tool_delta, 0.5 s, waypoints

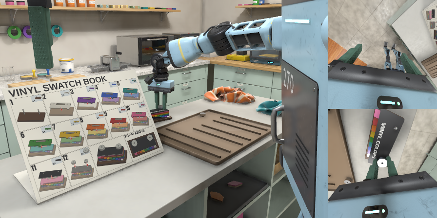R -14 380 1233, 0 100 0, -90 0 43, 24. L -165 49 305, 0 100 0, 19 0 98, 110. Base. Camera 434, 0 30 95, 100 0 0

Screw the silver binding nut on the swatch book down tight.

R503499498501501501514 L501501500500500500500 B500500500
